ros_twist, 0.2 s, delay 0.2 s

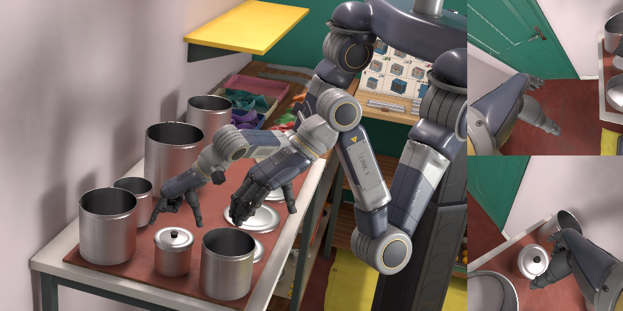R 540 -102 140, 0 0 -100, 96 -29 0, 69, tips 15 -10 124, 15 105 124, 6 44 74, -10 40 66, -21 39 60. L 459 202 338, 0 0 -100, -100 0 0, 96, tips 15 12 123, 21 -106 124, 4 -106 125, -13 -107 122, -28 -104 102. Base. Camera 896 1106 910, -34 -84 -42, -94 33 9

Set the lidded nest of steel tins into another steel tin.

right_twist: {linear: {x: 0.006, y: -0.015, z: -0.021}, angular: {x: 0.00, y: 0.00, z: 0.00}}
right_gripper: {position: 0.037}
right_thumb: {thumb_x: 0.000, thumb_y: 0.039, thumb_z: -0.053}
right_index: {index_x: -0.003, index_y: -0.036, index_z: -0.053}
right_middle: {middle_x: 0.000, middle_y: 0.000, middle_z: 0.000}
right_ring: {ring_x: 0.000, ring_y: 0.000, ring_z: 0.000}
right_little: {little_x: 0.000, little_y: 0.000, little_z: 0.000}
left_twist: {linear: {x: 0.000, y: 0.000, z: 0.000}, angular: {x: 0.00, y: 0.00, z: 0.00}}
left_gripper: {position: 0.096}
left_thumb: {thumb_x: 0.000, thumb_y: 0.000, thumb_z: 0.000}
left_index: {index_x: 0.000, index_y: 0.000, index_z: 0.000}
left_middle: {middle_x: 0.000, middle_y: 0.000, middle_z: 0.000}
left_ring: {ring_x: 0.000, ring_y: 0.000, ring_z: 0.000}
left_little: {little_x: 0.000, little_y: 0.000, little_z: 0.000}
cmd_vel: {linear: {x: 0.000, y: 0.000}, angular: {z: 0.00}}
